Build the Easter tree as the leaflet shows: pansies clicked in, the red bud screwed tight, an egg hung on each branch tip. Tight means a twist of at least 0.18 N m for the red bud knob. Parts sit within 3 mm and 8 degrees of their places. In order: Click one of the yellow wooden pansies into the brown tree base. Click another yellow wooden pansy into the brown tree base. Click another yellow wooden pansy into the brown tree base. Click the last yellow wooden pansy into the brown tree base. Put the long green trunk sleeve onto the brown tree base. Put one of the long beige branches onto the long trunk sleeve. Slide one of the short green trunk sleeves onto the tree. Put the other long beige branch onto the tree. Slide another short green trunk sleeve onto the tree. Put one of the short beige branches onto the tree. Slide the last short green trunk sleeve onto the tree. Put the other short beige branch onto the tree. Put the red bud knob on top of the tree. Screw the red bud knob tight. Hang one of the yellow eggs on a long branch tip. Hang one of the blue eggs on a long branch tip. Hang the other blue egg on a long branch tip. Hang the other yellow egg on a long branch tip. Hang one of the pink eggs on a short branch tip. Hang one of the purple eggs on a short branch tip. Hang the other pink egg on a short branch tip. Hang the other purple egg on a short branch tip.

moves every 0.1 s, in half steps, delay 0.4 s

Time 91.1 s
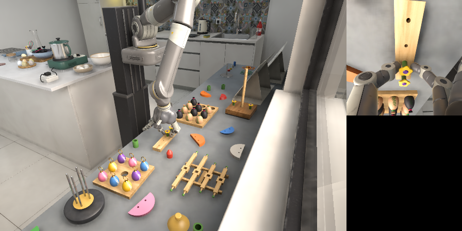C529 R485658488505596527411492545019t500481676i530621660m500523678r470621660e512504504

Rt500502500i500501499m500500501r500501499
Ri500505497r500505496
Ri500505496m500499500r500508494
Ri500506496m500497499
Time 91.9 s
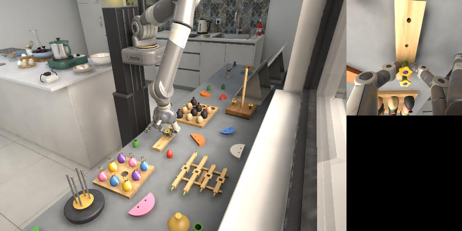C529 R485658488505596527411492545012t500483675i530613667m500518677r470607671e512504504

R498496501i500497502
R500492500
R502488499
R502486499
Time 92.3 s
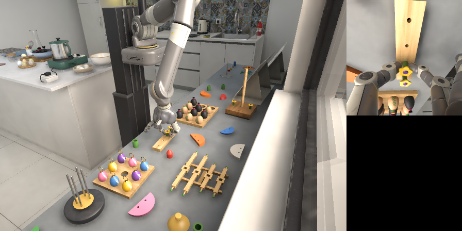C529 R485658488505596527411492545012t500483675i530614666m500518677r470611668e512504504

R502482499
R500478500t500503499i500498501m500496499
R500472500t500504499i500497502m500495499r500501499
R504456502i500495503m500494498r500499500
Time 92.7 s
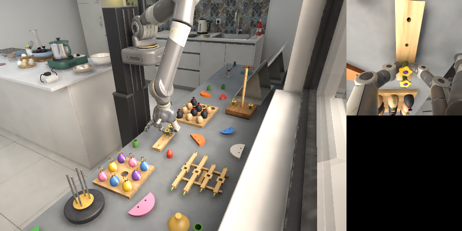C529 R485655488505596527411492545012t500483675i530609669m500518677r470612667e512502505

R512438503501502502500t500505498i500494503m500493497r500499501
R536434511503506500500t500506498i500494503m500492497r500499500
R557442517504508502500i500494503m500491497r500501499
R572454524504508502500t500507498i500493503r500501499
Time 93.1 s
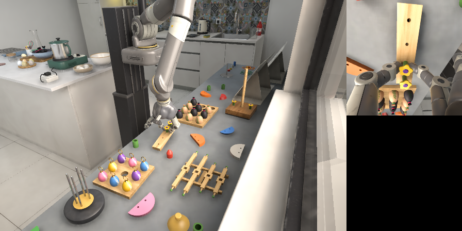C529 R486649488505596527411492545011t500483675i530607670m500518677r470610669e512496509

R579466529503506500500i500494503
R579480533503506500500
R579492536
R580498538500504500500
